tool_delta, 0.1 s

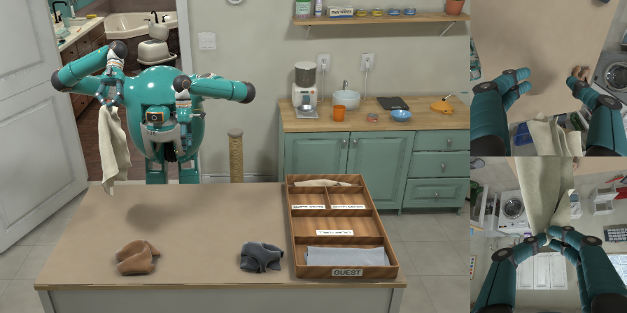R -478 577 1448, -7 65 -76, 100 0 -10, 0, tips 0 -10 143, 12 7 145, -12 7 145. L -216 762 1476, -1 97 -26, 0 -26 -97, 53, tips 0 35 146, 12 -34 146, -12 -34 146. Base. Camera 1878, -2 48 87, 100 3 0

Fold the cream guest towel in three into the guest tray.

R500500500500500500499t500518491i500486494m500486493 L500500500500500500501t500500500i500500500m500500500 B500500500
